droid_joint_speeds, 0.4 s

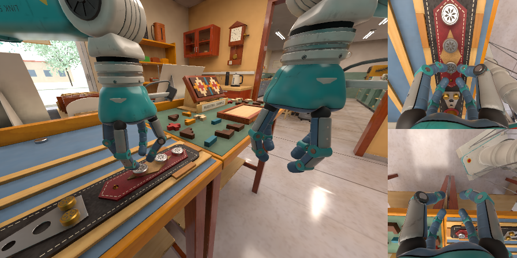R joints 77 37 -64 115 85 -98 -15, 366 -84 944, 0 0 -100, -27 96 0, 40, tips 0 -27 123, 27 0 123, 0 27 123, -27 0 123. L joints 77 53 -72 126 -94 87 13, 346 159 919, 0 0 -100, 24 -97 0, 26, tips 0 21 122, 21 0 124, 0 -19 123, -18 0 123. Torso joints 429. Base. Camera 168 18 1059, 91 18 -38, 19 -98 0

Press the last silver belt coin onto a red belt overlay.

[0.00, 0.00, 0.00, 0.00, 0.00, 0.00, 0.00, 0.68, 0.000, 0.000, 0.000, 0.000, 0.000, 0.000, 0.000, 0.000, 0.000, 0.000, 0.000, 0.000, 0.10, 0.03, 0.10, 0.00, 0.16, 0.07, -0.01, 0.68, 0.000, 0.006, 0.001, 0.005, 0.000, 0.000, 0.000, -0.009, 0.000, -0.009, 0.000, -0.001, 0.000, 0.000, 0.000, 0.000]
